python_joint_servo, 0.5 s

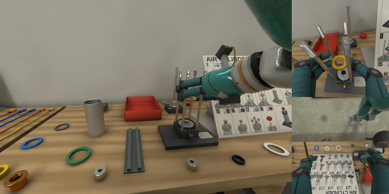R joints 17 143 -3 105 -37 85 102, 309 -392 356, 0 0 -100, 0 100 0, 126, tips 0 -75 146, 12 74 147, -12 74 147. L joints 125 -9 -110 72 -117 77 21, 493 -194 143, 86 10 -49, -1 -98 -22, 38, tips 0 25 146, 12 -33 146, -12 -27 149. Torso joints 487. Base. Head -9 17. Camera 201 -14 240, 94 -14 -30, -15 -99 0
right.servo_j([0.288, 2.503, -0.047, 1.836, -0.641, 1.483, 1.776])
right.gripper.move(0.126)
right.move_thumb(0.000, -0.075, 0.146)
right.move_index(0.012, 0.074, 0.147)
right.move_middle(-0.012, 0.074, 0.147)
left.servo_j([2.174, -0.158, -1.912, 1.265, -2.034, 1.352, 0.368])
left.gripper.move(0.038)
left.move_thumb(0.000, 0.025, 0.146)
left.move_index(0.012, -0.033, 0.146)
left.move_middle(-0.012, -0.027, 0.149)
torso.move(0.487)
base.move(0.000, 0.000, 0.000)
head.move(-0.151, 0.300)

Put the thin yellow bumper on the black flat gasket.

left.servo_j([2.084, -0.229, -1.980, 1.200, -2.081, 1.329, 0.414])
left.gripper.move(0.023)
left.move_thumb(0.000, 0.022, 0.146)
left.move_index(0.012, -0.033, 0.147)
left.move_middle(-0.012, -0.024, 0.148)
head.move(-0.153, 0.300)
